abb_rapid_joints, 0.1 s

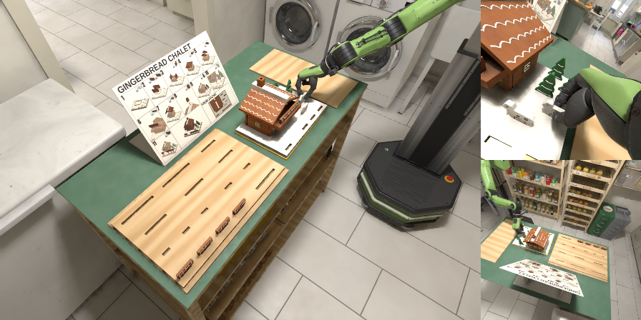R joints 21 36 74 -81 80, 529 -533 49, 17 2 -99, 7 -100 0, 5, tips 15 34 125, 24 54 126, 6 54 126, -10 43 56. Torso joints 773. Base. Camera 1433 -138 836, -49 -39 -78, -61 79 -1
MoveAbsJ [21.3,36.3,74.3,-81.5,79.9], vmax, fine, tool0;
g_MoveTo 5.1;
Set_thumb [15.0,33.9,124.6];
Set_index [24.2,54.1,126.0];
Set_middle [6.0,53.9,126.1];
Set_ring [-9.9,42.8,55.8];
Set_torso [773.2];
Set_base [0.0,0.0,0.0];

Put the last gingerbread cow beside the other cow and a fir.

MoveAbsJ [21.3,36.2,74.3,-81.5,79.9], vmax, fine, tool0;
g_MoveTo 9.9;
Set_thumb [15.0,31.3,124.6];
Set_index [24.2,57.6,125.9];
Set_middle [6.0,57.5,126.0];
Set_ring [-9.9,42.4,56.2];
Set_base [-0.3,0.0,0.0];
